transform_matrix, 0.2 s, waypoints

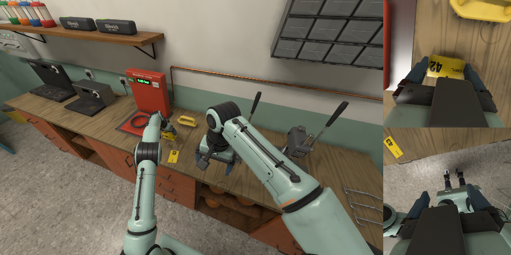R 292 56 313, 0 0 -100, 0 -100 0, 94. L 593 434 54, 43 -1 -90, -3 -100 0, 89. Camera 31 31 746, 66 27 -70, 38 -93 0
right matrix: 1.000 0.001 0.001 0.292 0.001 -1.000 -0.001 0.056 0.001 0.001 -1.000 0.313; gripper: 0.094
left matrix: 0.904 -0.029 0.427 0.593 -0.027 -1.000 -0.011 0.434 0.427 -0.002 -0.904 0.054; gripper: 0.089

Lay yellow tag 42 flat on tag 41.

left matrix: 0.905 -0.027 0.425 0.594 -0.025 -1.000 -0.009 0.433 0.425 -0.003 -0.905 0.053; gripper: 0.075
